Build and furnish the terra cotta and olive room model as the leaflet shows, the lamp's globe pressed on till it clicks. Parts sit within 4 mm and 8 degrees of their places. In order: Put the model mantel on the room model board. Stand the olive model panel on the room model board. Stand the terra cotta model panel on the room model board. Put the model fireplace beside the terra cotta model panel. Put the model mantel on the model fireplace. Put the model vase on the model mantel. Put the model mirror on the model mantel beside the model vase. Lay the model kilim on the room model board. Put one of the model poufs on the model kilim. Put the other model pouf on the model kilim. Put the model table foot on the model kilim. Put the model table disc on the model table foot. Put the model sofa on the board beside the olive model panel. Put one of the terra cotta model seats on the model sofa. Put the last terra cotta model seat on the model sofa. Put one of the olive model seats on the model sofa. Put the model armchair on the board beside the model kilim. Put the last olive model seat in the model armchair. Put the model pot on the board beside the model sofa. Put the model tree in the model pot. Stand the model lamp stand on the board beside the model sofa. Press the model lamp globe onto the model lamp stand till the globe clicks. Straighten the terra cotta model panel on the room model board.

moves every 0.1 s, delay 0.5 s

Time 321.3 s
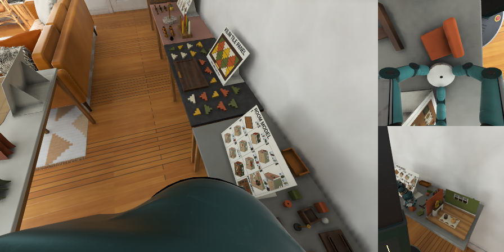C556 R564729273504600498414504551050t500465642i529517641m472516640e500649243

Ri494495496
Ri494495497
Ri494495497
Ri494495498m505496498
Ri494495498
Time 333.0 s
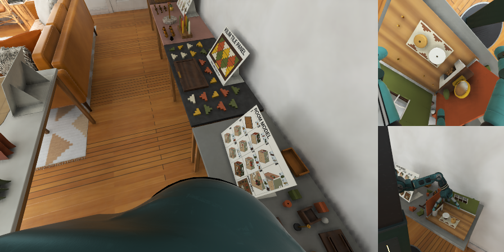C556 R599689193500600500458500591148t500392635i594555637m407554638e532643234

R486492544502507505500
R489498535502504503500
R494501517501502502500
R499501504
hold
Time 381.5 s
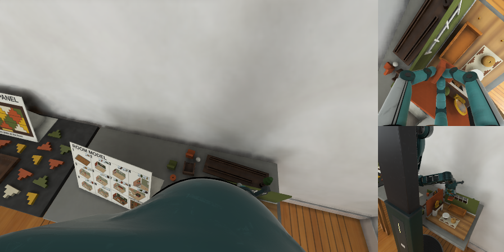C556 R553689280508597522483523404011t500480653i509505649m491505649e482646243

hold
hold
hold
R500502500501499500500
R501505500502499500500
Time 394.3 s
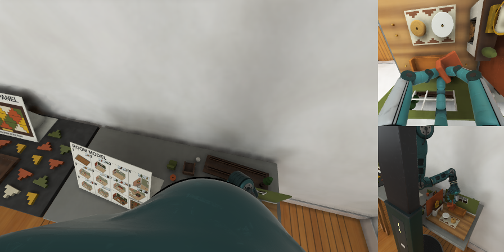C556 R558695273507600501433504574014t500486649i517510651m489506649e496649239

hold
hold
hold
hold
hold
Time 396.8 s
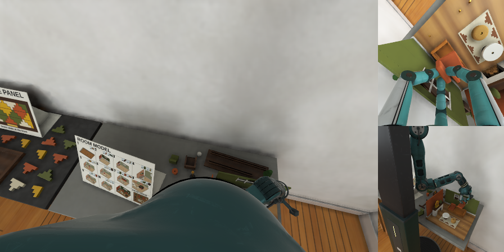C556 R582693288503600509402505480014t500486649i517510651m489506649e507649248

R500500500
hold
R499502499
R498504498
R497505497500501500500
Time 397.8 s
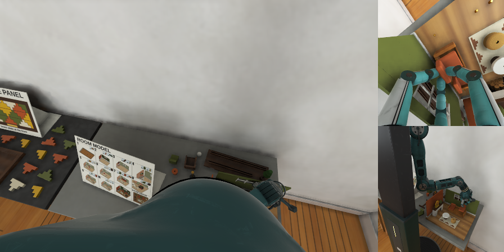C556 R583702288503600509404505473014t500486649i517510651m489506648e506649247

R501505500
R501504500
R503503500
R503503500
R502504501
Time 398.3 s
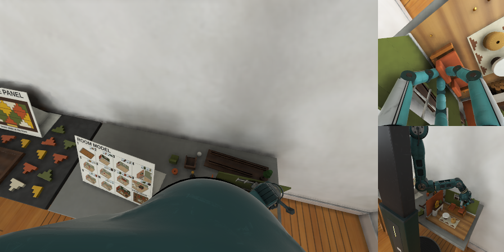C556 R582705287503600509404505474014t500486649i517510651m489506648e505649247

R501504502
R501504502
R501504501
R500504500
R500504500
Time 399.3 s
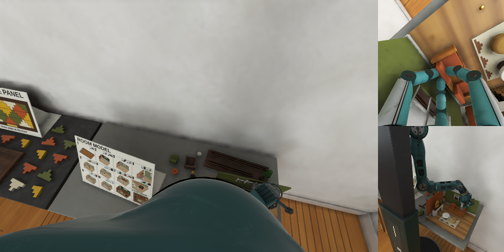C556 R584710287503600509404505474014t500486649i517510651m489506648e506649247

R500502498
hold
hold
Rt500501499i490494495m503498498
R499503498t500494502i498499499m496503502
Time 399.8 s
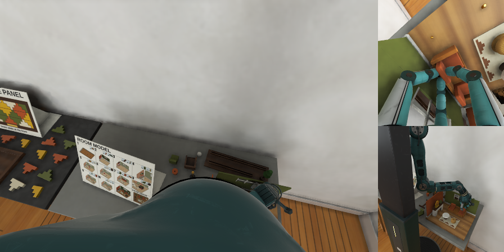C556 R584711287503600509404505474013t500486649i516509651m489506648e507649247

R499503497t500488503i505503501m489506504
R499502496t500488503i507504502m488507504
R498501497t500490502i507504502m489506503
Ri504502501
R499491499m498501500
R499480500t500501500m501499500
R495471500501501498500
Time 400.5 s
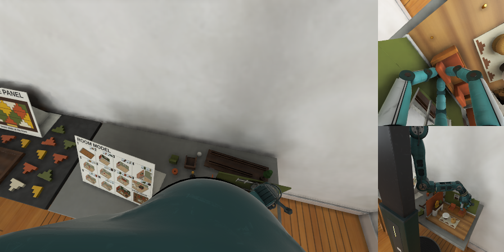C556 R584711287503600509404505474025t500478652i518511651m483510651e506649247

R489466498501503496500t500502500
R480462497504508497500
R473460499508515498500
R469464505511521502500
R468472511513525506500
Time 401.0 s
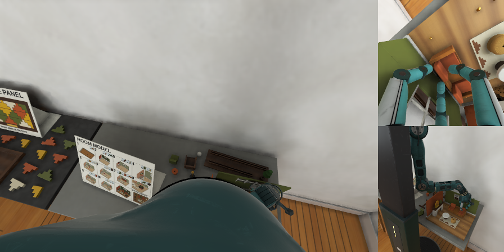C556 R583706286504599509403506474039t500472653i523514653m476514653e504649246

R469482516514527508500
R470490517513527509500
R472494519513527509500
R472496520513528508500
R471495521514527506500
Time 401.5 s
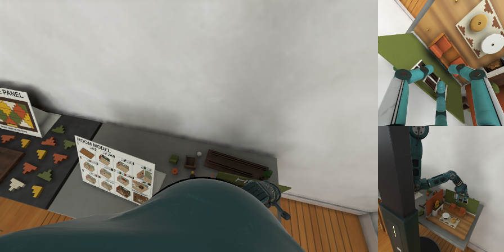C556 R570686288510597521400510501037t500473653i523514653m477513653e494648239

R470493521515527504500
R470493520516526503500
R469494519517526503500
R470495519519525503500
R472497519520524503500
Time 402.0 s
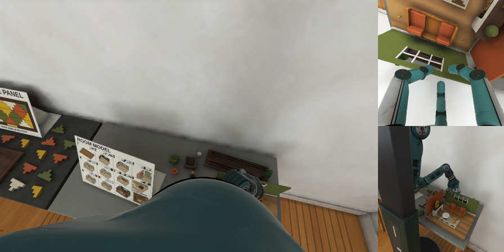C556 R554680298513591540415490551037t500473653i523514653m477513653e494648233

R474499518520523505500
R477499516521521508500
R480498511521521510500
R483496506520521512500
R482496503518521515500
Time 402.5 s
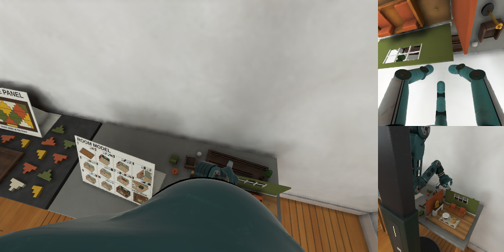C556 R538676309534576556448465578037t500473653i523514653m477513653e501647228

R480499503516520517500
R478503505513521519500
R477506507511521521500
R477508509509521522500
R477510510507521522500
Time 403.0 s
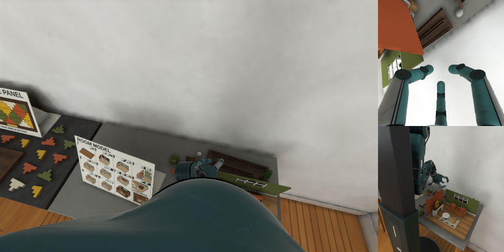C556 R527674315549559564489431572037t500473653i523514653m477513653e505647228

R477511511506521522500
R478511511505521522500
R478510512503521522500
R478510512502522522500
R479509512500522522500
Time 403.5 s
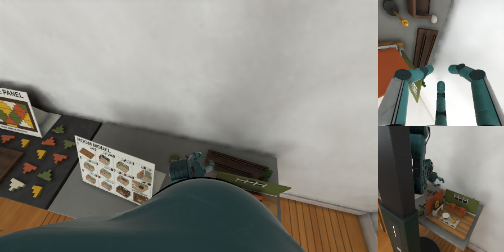C556 R515677318551564557542423548037t500473653i523514653m477513653e505648234

R479508513499522522500
R480508513498522522500
R480509513496522522500
R480509512495522521500
R479510512494522520500
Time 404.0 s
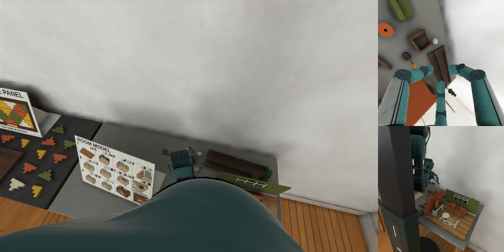C556 R502684324542580542583447517037t500473653i523514653m477513653e503649243

R480511512492522520500
R481512513490522520500
R483514512489521519500
R485516511488520517500
R488518510487517514500
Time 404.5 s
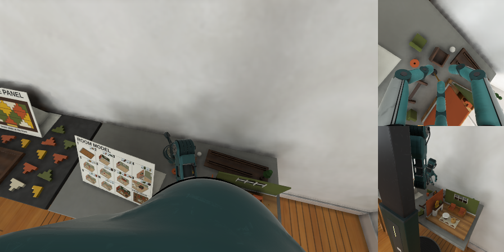C556 R490689331520595522597484479037t500473653i523514653m477513653e502649252

R490520508486514511500
R492523506487511508500
R494526503490507505500
R497527501494503502500
R499526500
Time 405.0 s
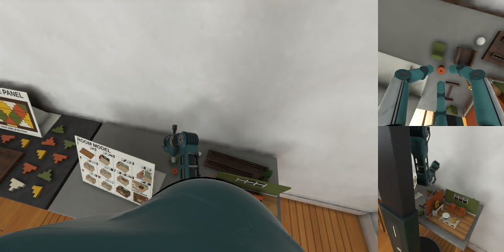C556 R480697337490600498582507443037t500473653i523514653m477513653e502647263

R500517499
R500506499501500500500
hold
hold
R503509503
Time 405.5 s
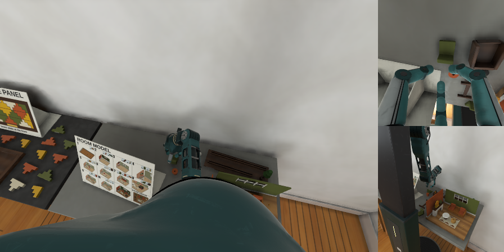C556 R476710338478596482572503431037t500473653i523514653m477513653e502645272

R504518505
R503520504501500501500
R501517501
R501509499500500500500
R500502500
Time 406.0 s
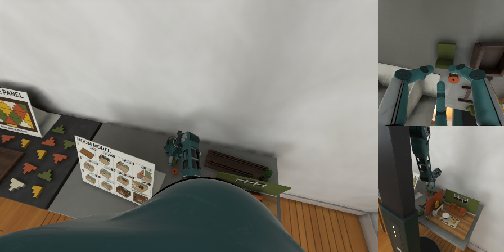C556 R476714339478596483572504431037t500473653i523514653m477513653e502645273

R500500500
hold
Rt500504500i497498500m503498500
Rt500510500i492495500m508495500
R500501500t500513500i489494500m511494500
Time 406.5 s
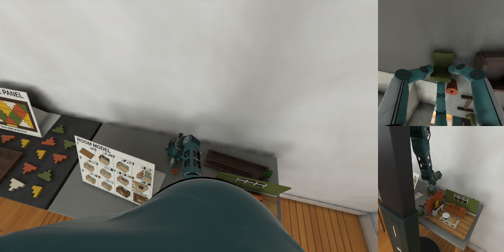C556 R478722340478596483572504431037t500473653i523514653m477513653e503643276

Rt500503499i497498499m503498499
R500499500t500505497i493496496m507496496
R500500500t500508495i489494493m513492492
Rt500511495i487492493m516491491
R500500499
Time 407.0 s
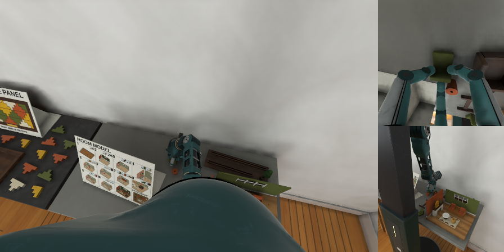C556 R477722340478596483572504431022t500482653i517510653m483510653e503643276

R500498499i489494494
R501490499502500500500
R503481499504498500500
R508474498508494498500
R513472498512490496500
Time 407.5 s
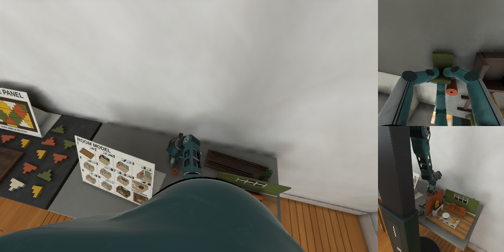C556 R478722340478596483572504431014t500487650i512507650m483510652e503644276

R521475498512484494500
R527480499509479492500
R531487500506475491500
R534493499505472490500
R535495497505471490500
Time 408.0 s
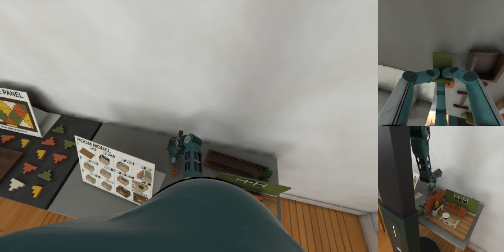C556 R481712339482598493578510438012t500488650i510506650m483510652e503646267

R534495494505471490500
R534493492506472489500
R533492491508473489500
R532488490511474488500
R531485489512476486500
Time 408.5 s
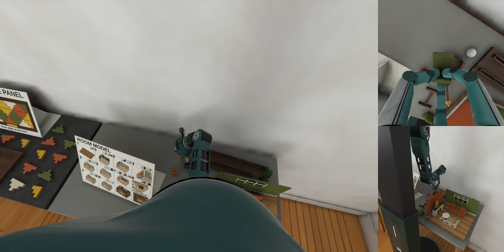C556 R498705338499600503598501482012t500488650i510506649m483510652e506646268

R530481488513477484500
R529478486514478483500
R528474485514479482500
R527471485513480481500
R525469484511481479500
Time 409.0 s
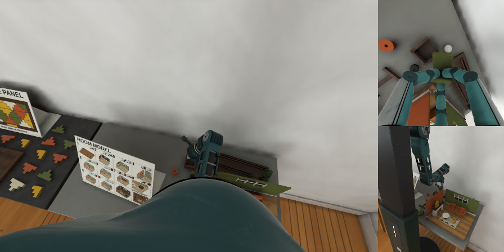C556 R517699334515596525593478529012t500488650i510506649m483510652e507647261

R524469481509481477500
R523470478505480477500
R521472475500480477500
R521476471496480477500
R521481468492481477500
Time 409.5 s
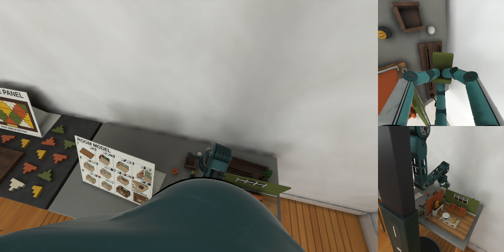C556 R532684326529578555562441551012t500488650i510506649m483510652e502649245

R522488468488482479500
R523495469484482481500
R523505470481482483500
R522515471478482486500
R522520473477483488500
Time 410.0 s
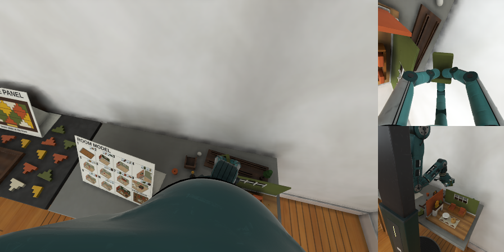C556 R544670312535566567510426567012t500488650i510506649m483510652e496648234

R523521476477483490500
R523521480478482491500
R523521485479482493500
R521523491481483495500
R519525496483485497500
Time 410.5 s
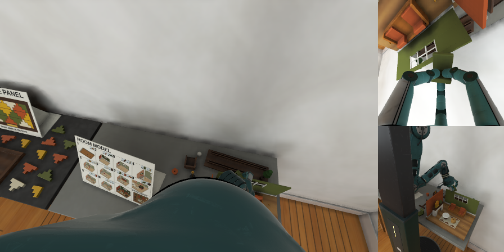C556 R556674295533578553466458584012t500488650i510506649m483510652e492647233

R516528499485487499500
R513530500487490501500
R507529500491494501500
R502526500496498501500
R500515500
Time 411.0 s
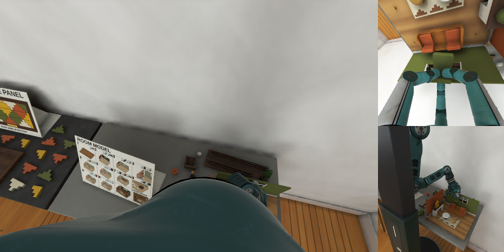C556 R567686286528591531436493577012t500488650i510506649m483510652e494648237

hold
R500500500
hold
R500501500
R500503502502498501500
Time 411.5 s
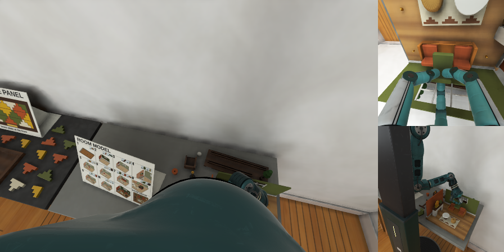C556 R571700286523595521429502570012t500488650i510506649m483510652e497649240

R499505503503496501500
R499504501502497501500
hold
hold
hold
R501501500
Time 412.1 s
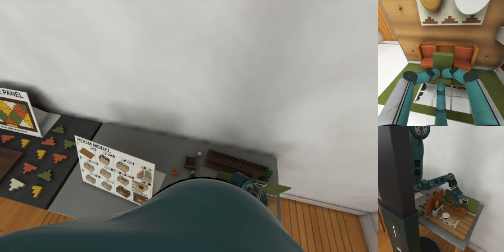C556 R571701286522595523427500569012t500488650i510506649m483510652e497649240

R501503499
R501505498
R500506498
R500506499
R500506500
R500505500
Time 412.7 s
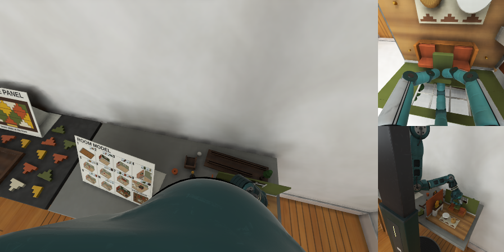C556 R571702287521595524426499567012t500488650i510506649m483510652e497649240

R500505500
R500506500
R500506501
R500505502
R500505502
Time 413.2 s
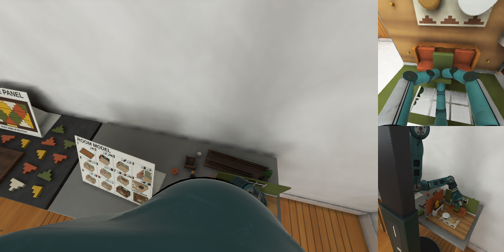C556 R571705286521595525426499568012t500488650i510506649m483510652e496649240

R501505502
R501505501
R501504501
R500503501
R500503501
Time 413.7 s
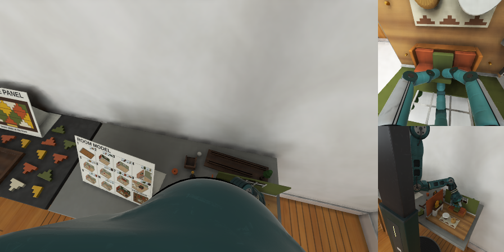C556 R571709287521595524426499568012t500488650i510506649m483510652e497649240

R500504500
R501504500
R501504500
R500503500
R500502500
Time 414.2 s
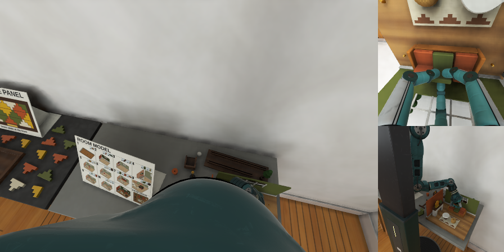C556 R571711287521595524426499567012t500488650i510506649m483510652e497649241

hold
hold
R500502498
R500502497t500501499i495497497m515492493
Rt500495502i501501501m508496497
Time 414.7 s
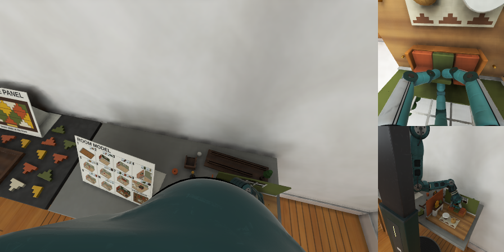C556 R572712287521595525426499567011t500490649i510506649m482510653e498649241

Rt500490503i508504503m501499499
Rt500489504i509505504m499500500
R499500498t500491502i510506503
R500490499t500497501i505503502
R500477500i502501500m501499499
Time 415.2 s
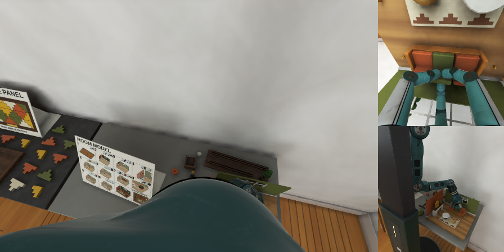C556 R572712287521595525426499567012t500489649i510505649m482511653e498649241

R495468499502501499500
R488463498504501498500
R479460501506500498500i499500500
R469459506506498500500
R462462517506494502500
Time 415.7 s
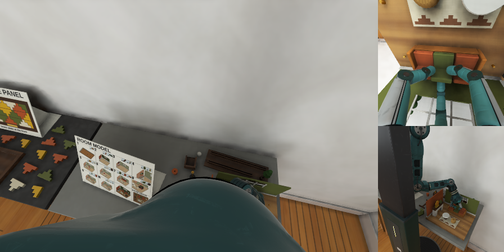C556 R572708287521595525426499568028t500478653i520511653m481511653e497649241

R458466528505490503500
R455474536504487504500
R453482540504485504500
R451490540503483504500
R450497539502483504500
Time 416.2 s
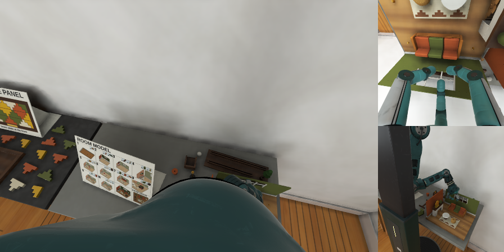C556 R558687290522591534424494565026t500478653i519511652m481511652e492647232

R449505538500483504500
R450512538497485504500
R451519537493487503500
R453524536491488502500
R456528534489490500500
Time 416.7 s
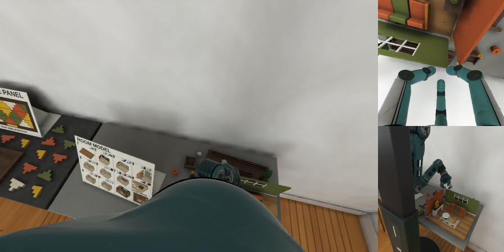C556 R532678310506590543410486542026t500478653i519511652m481511652e500648233

R459531530486493499500
R464533525483495497500
R471534519481496496500
R482533512484497496500
R492531506490499498500
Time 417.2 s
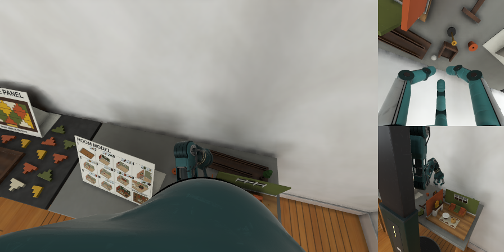C556 R506689329495595530403488522026t500478653i519511652m481511652e501649252

R498530501495500499500
R500527500
R500516500
hold
R500500500
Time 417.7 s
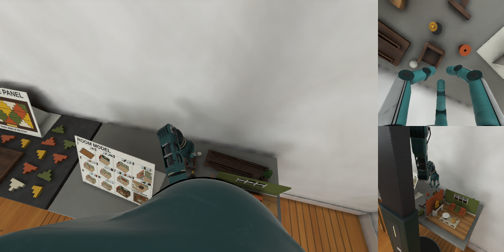C556 R494707337500600501402500518026t500478653i519511652m481511652e494643276

hold
R501501500
R502509501
R502516502
R501517503
